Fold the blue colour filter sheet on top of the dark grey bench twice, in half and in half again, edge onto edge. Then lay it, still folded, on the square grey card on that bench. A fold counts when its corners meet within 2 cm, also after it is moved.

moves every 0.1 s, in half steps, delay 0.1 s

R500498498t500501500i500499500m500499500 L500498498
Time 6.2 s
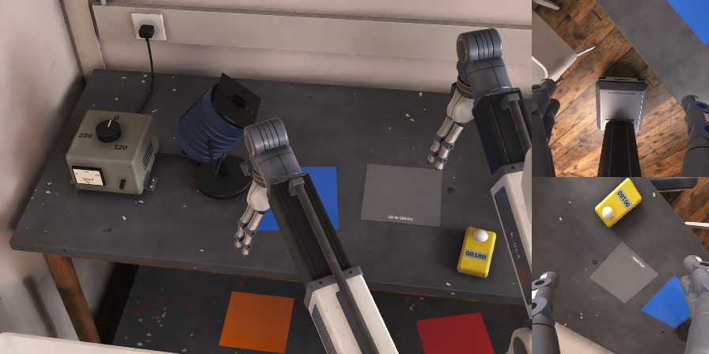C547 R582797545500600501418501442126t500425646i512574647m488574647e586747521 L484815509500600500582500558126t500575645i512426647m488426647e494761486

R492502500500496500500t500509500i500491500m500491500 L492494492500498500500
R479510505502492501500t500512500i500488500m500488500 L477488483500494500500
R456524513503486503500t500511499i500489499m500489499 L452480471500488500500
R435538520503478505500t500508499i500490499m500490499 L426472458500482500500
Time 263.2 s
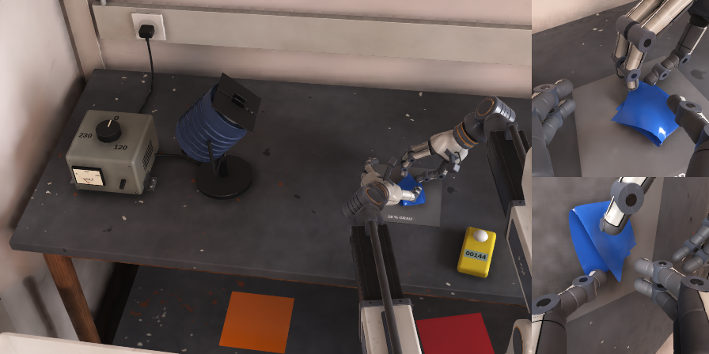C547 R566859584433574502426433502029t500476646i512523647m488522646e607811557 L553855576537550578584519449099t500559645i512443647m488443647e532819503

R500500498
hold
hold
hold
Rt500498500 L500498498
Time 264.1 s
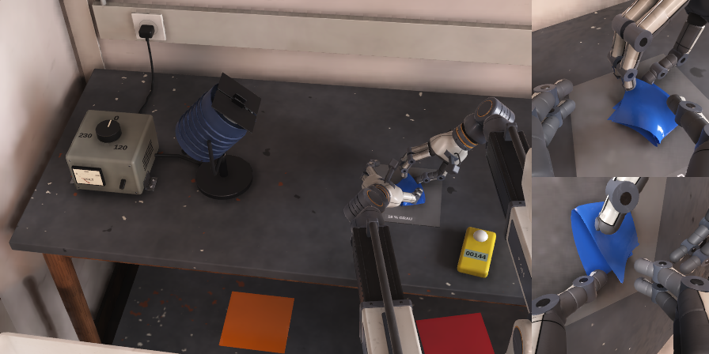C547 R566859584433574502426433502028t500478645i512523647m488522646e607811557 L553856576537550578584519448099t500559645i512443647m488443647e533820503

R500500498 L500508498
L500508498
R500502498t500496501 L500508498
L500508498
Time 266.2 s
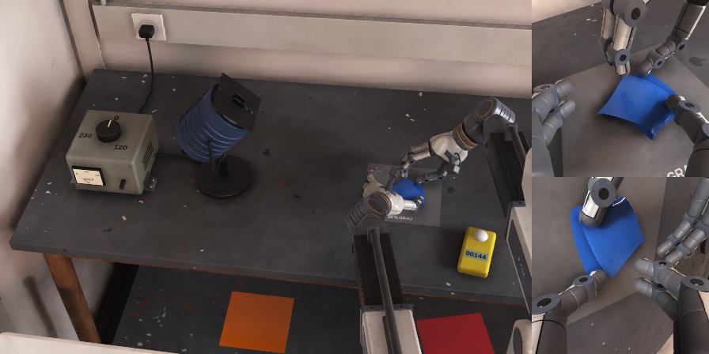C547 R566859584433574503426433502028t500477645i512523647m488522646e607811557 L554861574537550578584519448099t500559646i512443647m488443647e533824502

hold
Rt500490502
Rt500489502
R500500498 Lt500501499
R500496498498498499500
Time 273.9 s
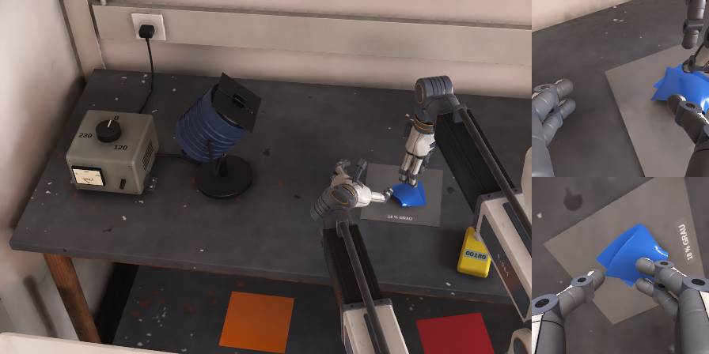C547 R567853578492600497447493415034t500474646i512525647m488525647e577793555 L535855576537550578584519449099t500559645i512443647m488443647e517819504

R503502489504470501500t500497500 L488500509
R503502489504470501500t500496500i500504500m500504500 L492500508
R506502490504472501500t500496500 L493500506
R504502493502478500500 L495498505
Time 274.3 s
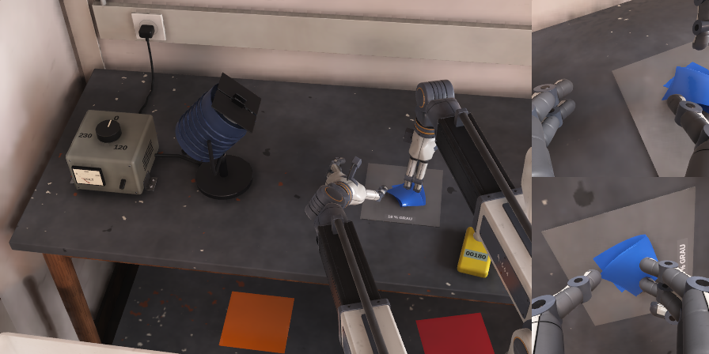C547 R568854577492600498467496406042t500470646i512529647m488529647e578794552 L533855578537550578584519448099t500559645i512443647m488443647e516819506

R504500493502486500500 L497498503
hold
R501496498500498500500
hold
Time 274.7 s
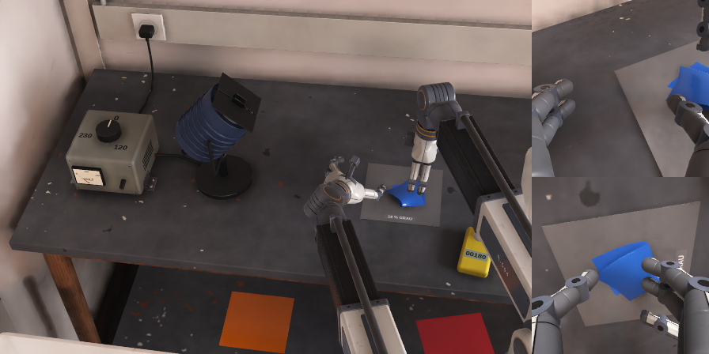C547 R568855576492600498473496404045t500468646i512530647m488530647e578794552 L533856579537550578584519448099t500559645i512443647m488443647e515820507

hold
R499498496500500502500 L502498500
R501500496501500504500 L502498501
R503504495502502508500 L505500505
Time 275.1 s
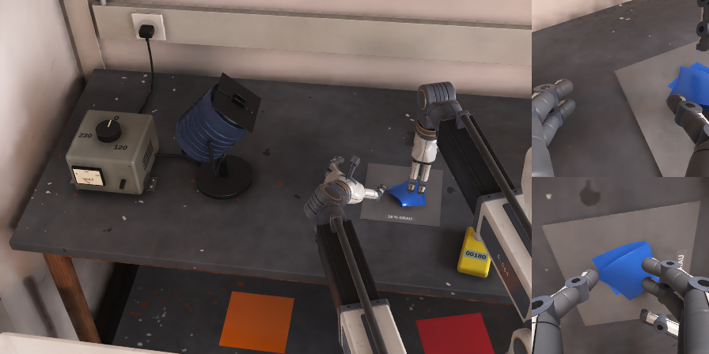C547 R568855576491600498473496404045t500468646i512530647m488530647e579794552 L533856579537550578584519449099t500559645i512443647m488443647e515820507

R503506497500504510500i500501500m500501500 L510500508
R503508495501504512500 L513502509
R503508495501504512500 L510504508
R503510495501504512500 L508508506
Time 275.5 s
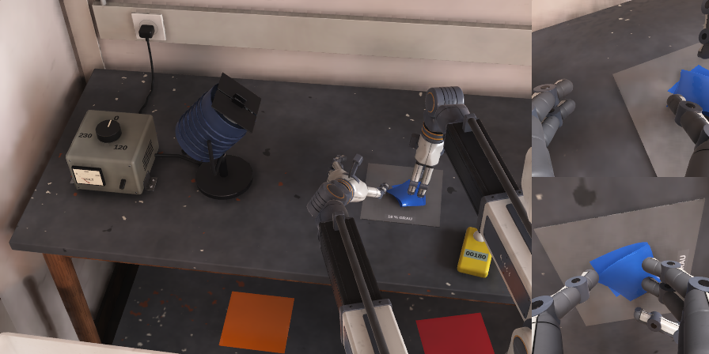C547 R568857576483599499471494404045t500468646i512531647m488531647e583797551 L535857582537550578584519448099t500559645i512443647m488443647e517821509

R503512497500502510500 L507510504
R501514496 L505510503
R501514496501502504500 L502510501
R500510498 L500510498
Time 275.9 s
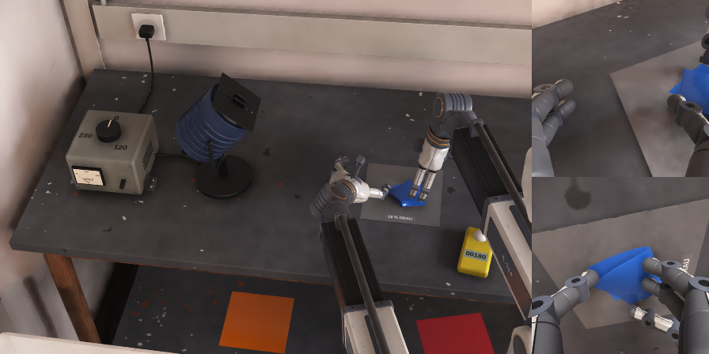C547 R569861575478598500470493405045t500468646i512531647m488531647e586800550 L536860583537550578584519449099t500559645i512443647m488443647e518823510

R501506498 L500510498
R501504498 L500506498
hold
R500504498t500499500
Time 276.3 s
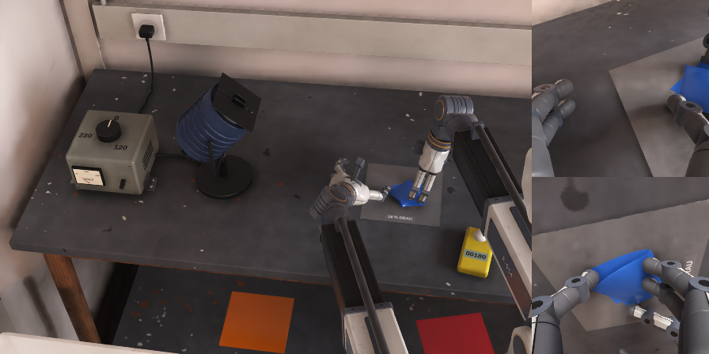C547 R569861575478598501470494405045t500469645i512531647m488531647e586801550 L536861583537550578584519449099t500559645i512443647m488443647e518824510

hold
Lt500499500
hold
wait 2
Rt500498501 L502502500
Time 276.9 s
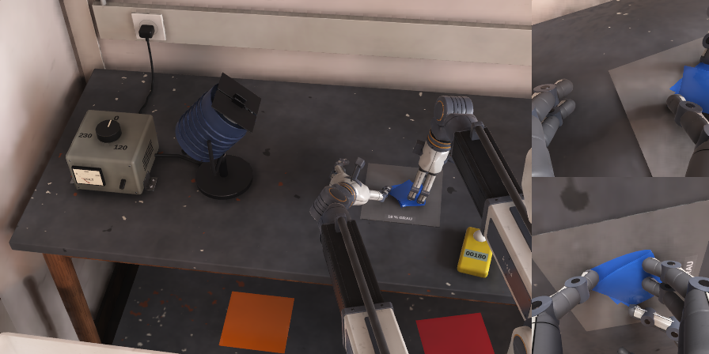C547 R569861575478598501470494405045t500468645i512531647m488531647e586801550 L536861583537550578584518449099t500559645i512443647m488443647e518825510

L503500503
L503500505
L506500507
L506500507t500500501
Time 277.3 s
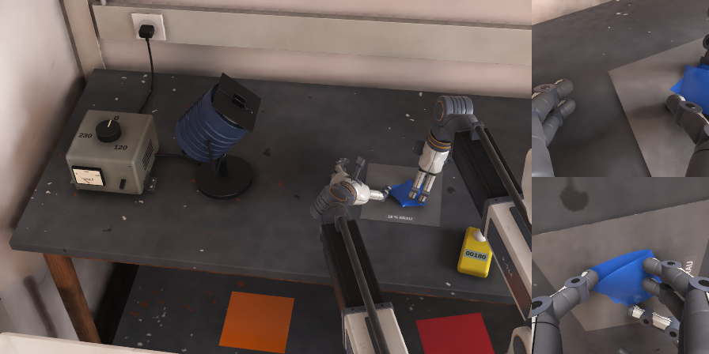C547 R569861575478598501470494405045t500468645i512531647m488531647e586801549 L536861583537550578584518448098t500559645i512443647m488443647e518825511

L506500507
L506500507
Lt500501500
Rt500498501 L503502503
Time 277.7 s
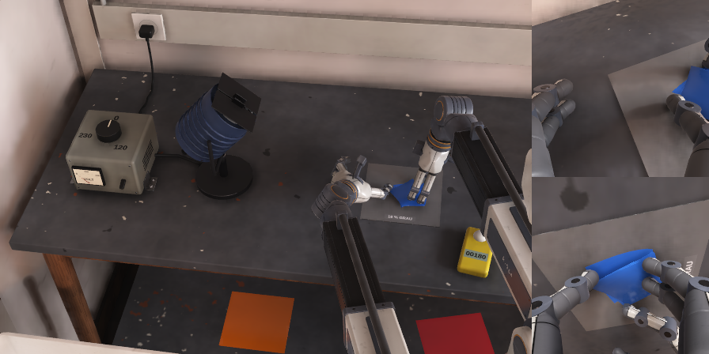C547 R569861575478598501470494405045t500468645i512531647m488531647e586801549 L537861585537550578584518448098t500559646i512443647m488443647e519824513

L502502501
hold
hold
R501502498 L502498500
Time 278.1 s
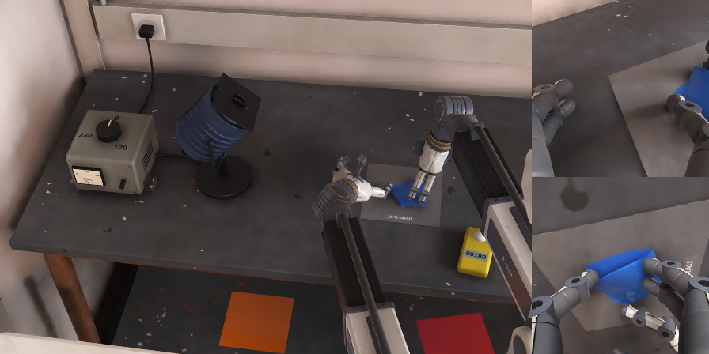C547 R569861575478598501470494405045t500468646i512531647m488531647e586801549 L537861585537550578584518448099t500559646i512443647m488443647e519825513

R500498498 L502494500
R500490500496502499500 L502488500
R500482500496506499500 L501482498
R500474502496510499500t500500499 L499478496500498500500
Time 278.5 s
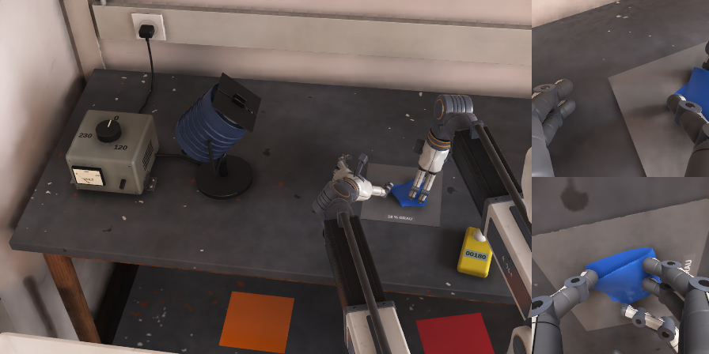C547 R569860576478598499468492406047t500467646i512531647m488531647e586799550 L538860585537550578584519448099t500559646i512443647m488443647e519823513

R500474502494516499500t500502499i500499500m500499500 L499478494
R501476504489524499500 L497482495500498500500
R499480506485532499500t500501500 L497488495
R500484508485536499500t500504499i500496499m500497499 L497490495502498500500
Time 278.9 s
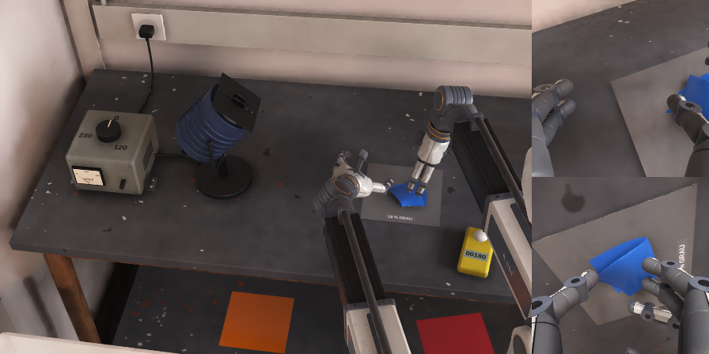C547 R569856577479598496453486413045t500468645i512530647m488530647e586796553 L537857585536550579584519450099t500559646i512443647m488443647e519820512

R501486506486536501500t500501500i500499500m500499500
R501488506486534503500 L499494496500498500500
R501490506484534504500i500499500
R502492508484536504500i500501500 L501496498500498500500
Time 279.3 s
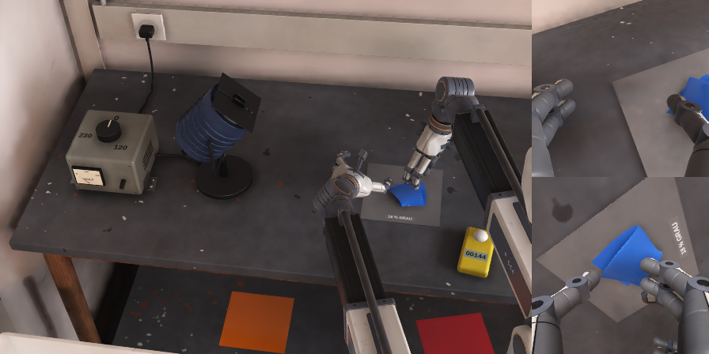C547 R569854578475597492433477429042t500469645i512529647m488529647e587795558 L537856584535550579585519451099t500559646i512443647m488443647e519820511

R504492507487536505500i500501500 L499496496
R504492507487534507500i500501500 L499496496500498500500
R503492505487534507500i500499500
R504492507487536507500t500501500i500499500m500499500 L501496498500498500500
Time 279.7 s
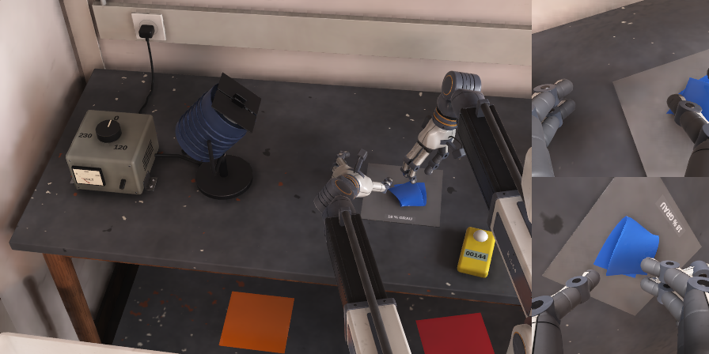C547 R570853580469594489419468451043t500469645i512529647m488529647e591795561 L537856584534550579585519452099t500559646i512443647m488443647e520820511

R504492507488536509500
R504492507488534509500 L501496498500498500500
R504492507490534509500
R504494507490536509500 L501496498500498500500
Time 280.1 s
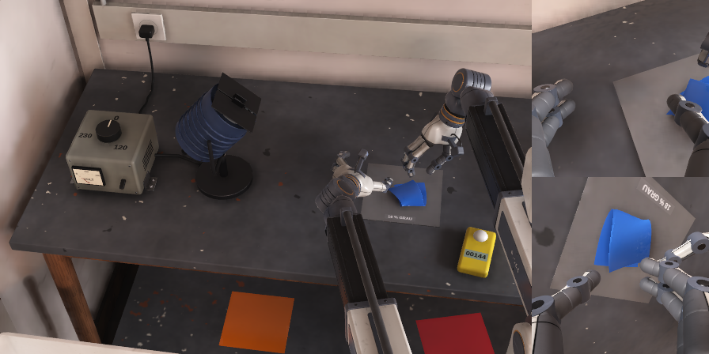C547 R570852582460591490412459475041t500470645i512528647m488529647e596796562 L537856584533550580586519453099t500559646i512443647m488443647e521820511

R504494507488536511500
R504494507488534511500 L501498498502498501500
R504494507490534511500i500501500m500501500
R503494505491534513500 L500498498500498500500
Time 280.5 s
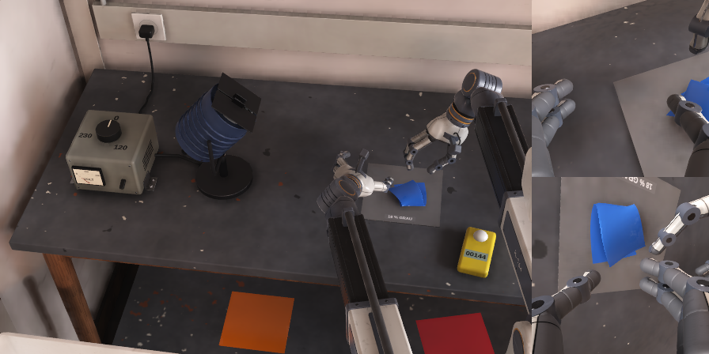C547 R571851585452587494413452501041t500470645i512529647m488529647e601797562 L537856584532550581587519454099t500559646i512443647m488443647e521820510

R503494505489534513500t500499500 L500496500
R503496505489534513500 L502496500500498500500
R501496506489534513500i500501500m500501500
R503496505489534513500t500499500 L501496498500498500500
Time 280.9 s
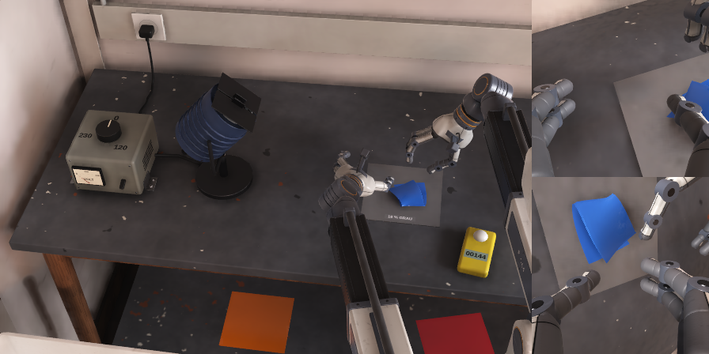C547 R571851586443582500421445526043t500470645i512529647m488529647e606800560 L537856585531550581587519455099t500559646i512443647m488443647e522820510

R504496507489534513500t500499500i500501500m500501500
R503496505489534513500 L502498500
R501496506489534513500t500499500i500501500m500501500
R501498506487534515500t500499500i500501500m500501500 L502498500500498500500
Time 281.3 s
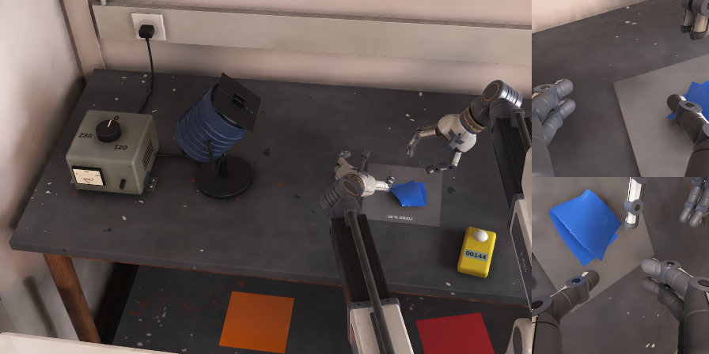C547 R572850588436577509436441549044t500469645i512530647m488530647e609802557 L538856585530550581587519455099t500559646i512443647m488443647e523820511

R501498504487532515500t500498500i500502500m500502500
R503498503485532516500 L502496500
R501498504485530516500t500498500i500502500m500502500 L502496500
R501500504485530516500 L502498501
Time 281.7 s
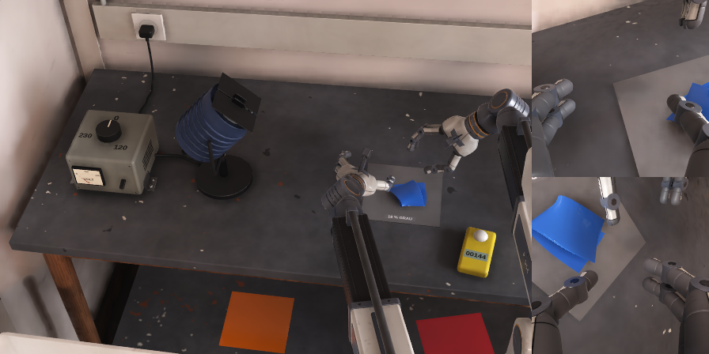C547 R572850590431570516456441567048t500467645i512532647m488532647e613806554 L538856585530551581588519456099t500559646i512443647m488443647e523820511

R499500504483530516500t500498500i500502500m500502500 L502498501
R499502504484530518500
R499502504484528518500t500498500i500502500m500502500 L502496500
R499504502482528519500 L504498501
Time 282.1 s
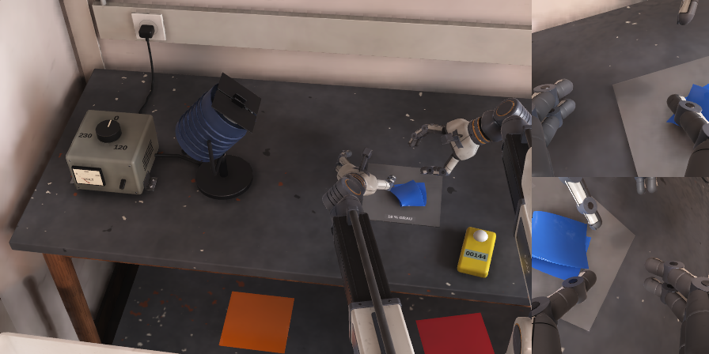C547 R572851592426564523479445581051t500465645i512534647m488534646e615810552 L538856586530551581588519456099t500559646i512443647m488443647e524820511

R499504502480526519500t500498500i500503500m500503500 L504498501
R497506503481526521500i500502500m500502500 L502498501
R495508503481524521500t500497500i500503500m500503500 L502498501
R492510502481522521500 L502498501
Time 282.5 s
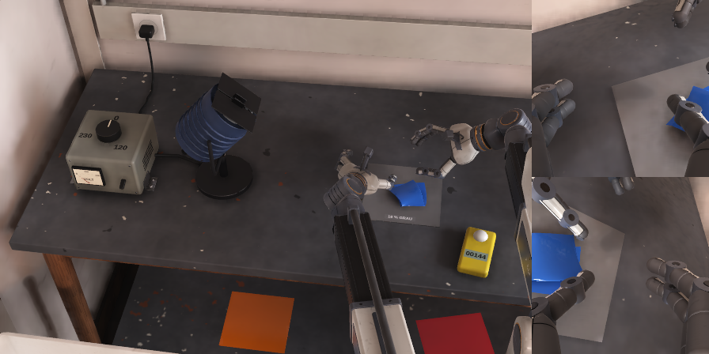C547 R571853593422556529502457590055t500463645i512536647m488536646e616815550 L539856587530550581588519456099t500559646i512443647m488443647e524820512

R492512502482520521500i500502500m500502500 L504500501
R494508499487514515500
R496506499492508508500 L502498500
R496500499495504503500
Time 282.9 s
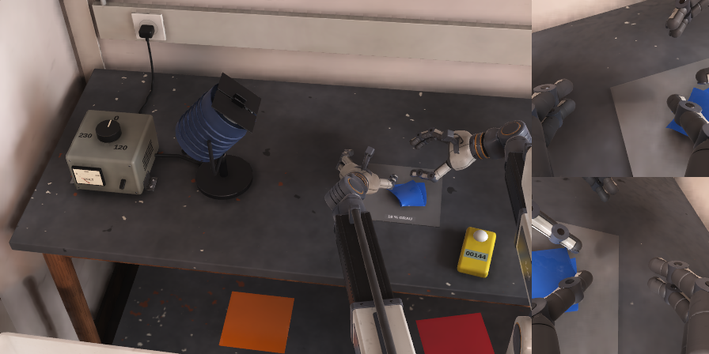C547 R570855594420550532516467593059t500462645i512537646m488537646e616820549 L540857587530550581588519456099t500559646i512443647m488443647e525821513

hold
hold
hold
hold
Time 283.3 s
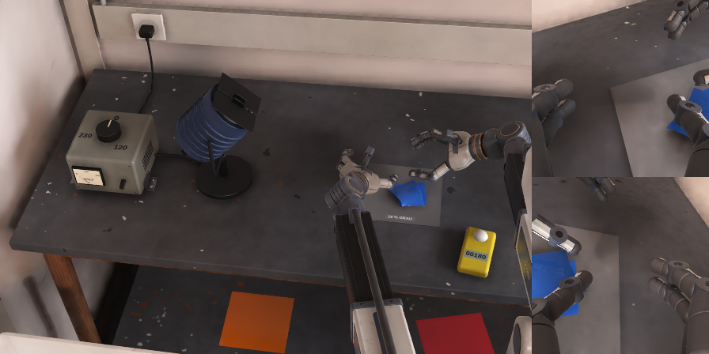C547 R569856594420550532517468593059t500462645i512538646m488538646e616820549 L540857587530550581588519456099t500559646i512443647m488443647e525821513

hold
L499496496
hold
hold
hold
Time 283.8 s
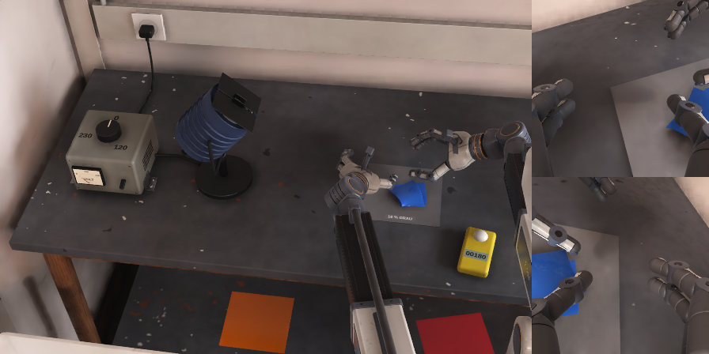C547 R569856594420550532517468593059t500462645i512538646m488538646e616820549 L540857587530550581588519456099t500559646i512443647m488443647e525821513

R501498496 L500498498
R501500494 L501502498
R501504494 L501506498
R498508492 L503510495
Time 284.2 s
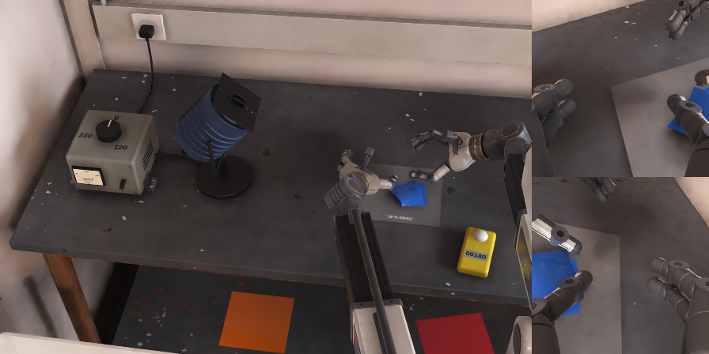C547 R569856593420550532517468593059t500462645i512538646m488538646e616821548 L540858587530550581588519456099t500559646i512443647m488443647e525821513

R499510494 L501512496
R499510494 L501512496
R501510496 L500508498
R501510496 L501506498
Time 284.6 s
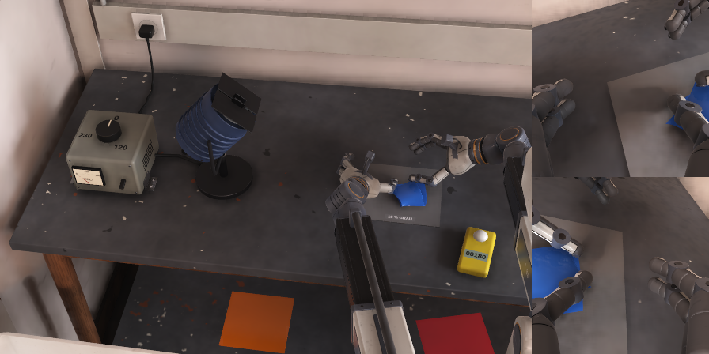C547 R569859592420550532517468593059t500462645i512538646m488538646e616823548 L540861587530550581588519456099t500559646i512443647m488443647e525824512

R500506498 L500504498
R500502498
R501502498 L500502498
R501502498502500500500t500498501 Lt500500499
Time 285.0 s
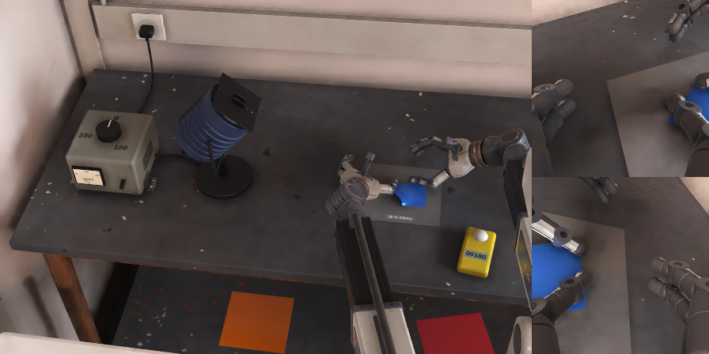C547 R569860592419550532517468593058t500462645i512538646m488538646e616824548 L540861587530550581588519456099t500559646i512443647m488443647e525824513

R503502497
R508502498t500497501
R510502498
R512502497t500496500
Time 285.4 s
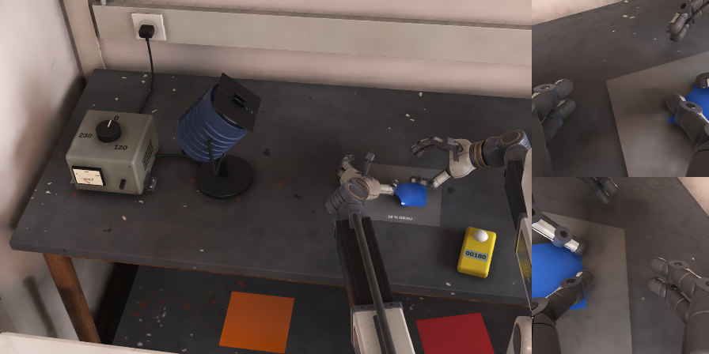C547 R570860592419550532517468593057t500463646i512538646m488538646e617824547 L540861587530550581588518456099t500559645i512443647m488443647e525825513

R511502495
R509502496t500495500
R507502496 Lt500500501
hold
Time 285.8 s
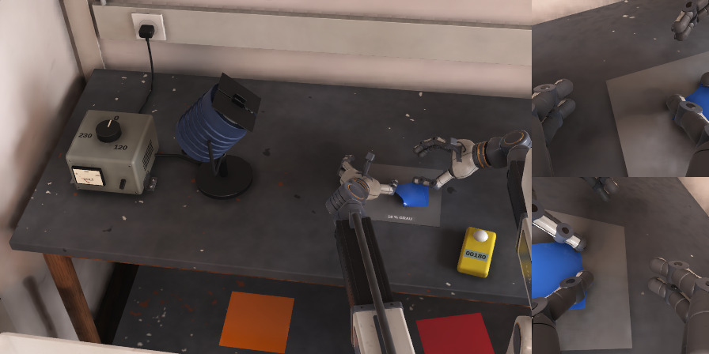C547 R571860591419550532517468593058t500463645i512538646m488538646e618824547 L540861587530550581588518456099t500559645i512443647m488443647e525824513

R505502497t500494500 Lt500501501
hold
Rt500494501 Lt500501500
Rt500494501
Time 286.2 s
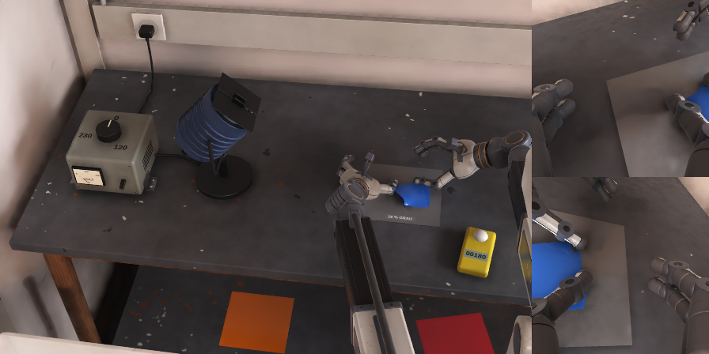C547 R572860591419550532517468593058t500462645i512538646m488538646e618824547 L540861587530550581588518456099t500559646i512443647m488443647e525824513

hold
L500498498
Rt500493500 L500494498
L502488500t500501499
L504484499
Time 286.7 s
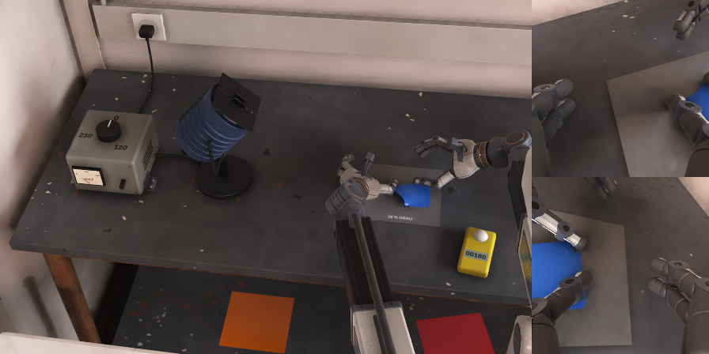C547 R572860591419550532517468593059t500462645i512538646m488538646e618824547 L540860587530550581588519456099t500559646i512443647m488443647e525824512

R501502498 L506484499
L507486496t500499500
L511490495
L513496495
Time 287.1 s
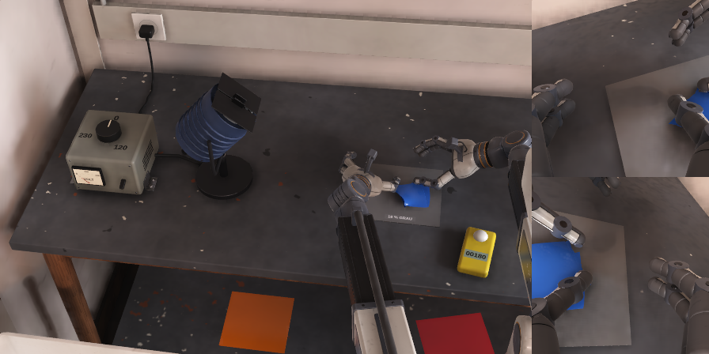C547 R572860592419550532517468593059t500461645i512538646m488538646e618824547 L542858586530551581588519456099t500559645i512443647m488443647e527822512

Rt500493501 L511504495
L507510496
L503512497
L501510498
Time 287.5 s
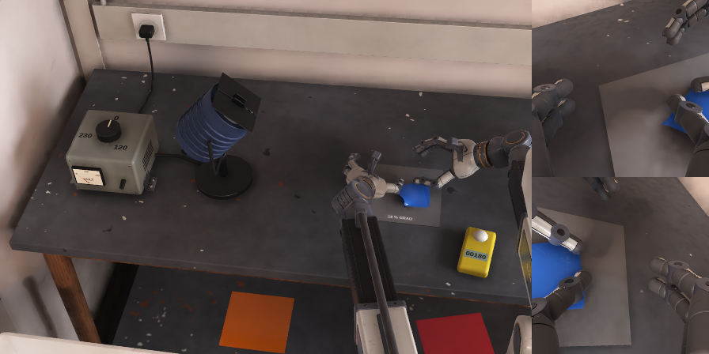C547 R572860592419550532517468593059t500461646i512538646m488538646e619824547 L544860586530550581588519456099t500559645i512443647m488443647e528823512

L501506498
Rt500493500 L500504498
hold
hold
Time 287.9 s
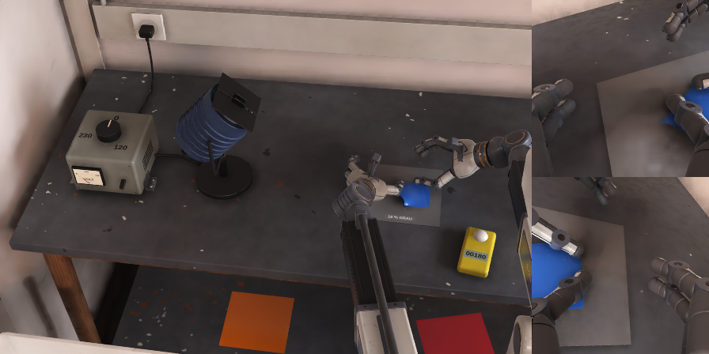C547 R572860591419550532517468593059t500461646i512538646m488538646e618824547 L544861586530550581588519456099t500559645i512443647m488443647e528824512

hold
R503502497
Lt500501501
R505500497t500493500
R507500496
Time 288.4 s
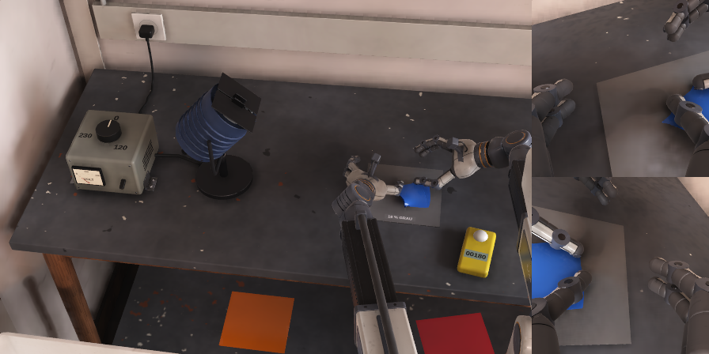C547 R572860591419550532517468593060t500460645i512538646m488538646e619824547 L544861586530550581588518456099t500559646i512443647m488443647e528824512

R509500496 Lt500501500
R507502496
R508502498t500496500
hold
